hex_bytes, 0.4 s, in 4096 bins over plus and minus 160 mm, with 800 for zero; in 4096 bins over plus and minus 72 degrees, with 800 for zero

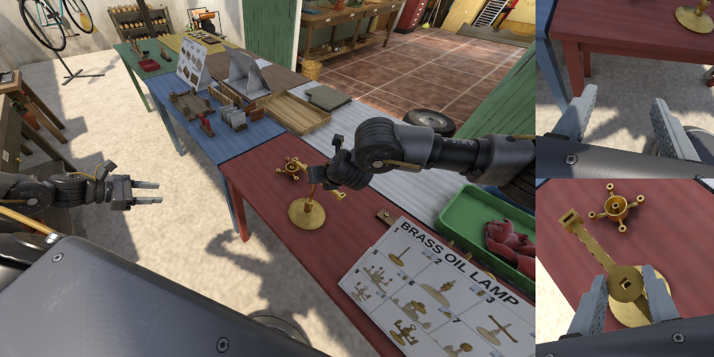R 158 470 425, -9 78 63, 99 0 14, 35. L -369 526 398, 72 57 40, 49 0 -87, 56. Base. Camera 706, 0 75 66, 100 0 0

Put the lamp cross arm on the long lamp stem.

7BF7FB84E800800800FF18008008008008008007E4800800800
